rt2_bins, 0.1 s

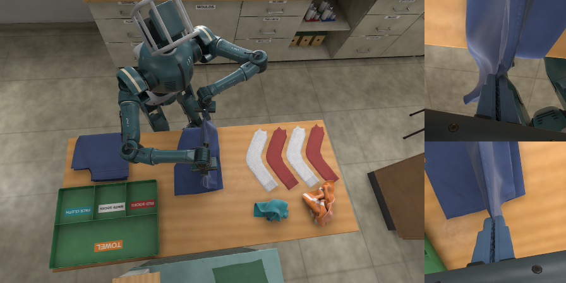R 543 -191 249, 5 8 -100, 60 79 10, 2. L 296 26 190, 1 6 -100, -68 -73 -5, 2. Base. Camera 731 -428 1323, -24 31 -92, 66 75 8

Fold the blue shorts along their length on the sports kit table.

0 124 123 123 129 127 128 245 125 124 125 130 128 128 255 128 128 128
